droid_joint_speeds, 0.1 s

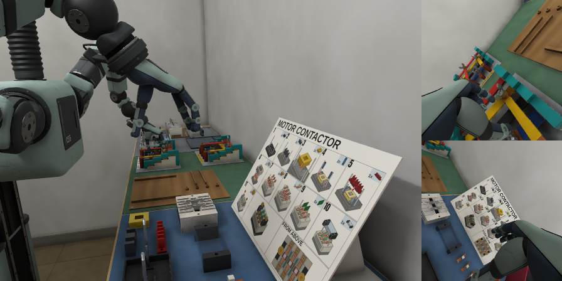R joints 168 75 61 130 84 -22 -49, 368 -293 305, 0 0 -100, 95 30 0, 81, tips 13 -10 103, 18 89 104, 3 90 105, -11 90 102. L joints 151 32 -62 128 -45 7 -60, 325 461 80, 0 0 -100, -100 -3 0, 30, tips 12 -9 104, 13 -66 105, 6 -37 62, -9 -34 55. Torso joints 743. Base. Camera 367 -780 394, 16 96 -23, 98 -17 -4

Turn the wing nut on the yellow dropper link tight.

[0.02, 0.00, 0.02, 0.03, 0.02, -0.02, 0.03, 0.00, 0.000, 0.000, 0.000, 0.000, 0.000, 0.000, 0.000, 0.000, 0.000, 0.000, 0.000, 0.000, 0.11, -0.14, -0.08, 0.01, -0.01, -0.13, 0.10, 0.63, 0.000, 0.000, 0.000, -0.005, -0.012, 0.000, 0.000, 0.000, 0.000, 0.000, 0.000, 0.000, 0.000, 0.000, 0.000, 0.00]
